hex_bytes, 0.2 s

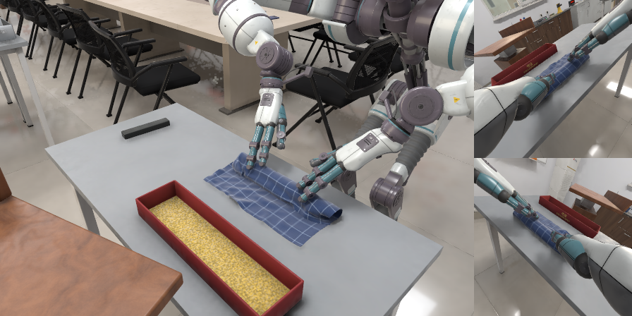R 104 555 902, 18 98 -4, -48 5 -88, 36, tips 72 128 92, 38 177 119, 7 190 125. L 260 555 722, -1 98 18, 94 -5 35, 37, tips 72 -128 92, 38 -180 117, 7 -190 125. Base. Camera 1363, -1 55 84, 100 2 0

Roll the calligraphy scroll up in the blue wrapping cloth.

8127C981C7CA7DC7FBB4E8008008008008008007F27FB80380F83B82583B7EE808B1E800800800800800800800800800800800800
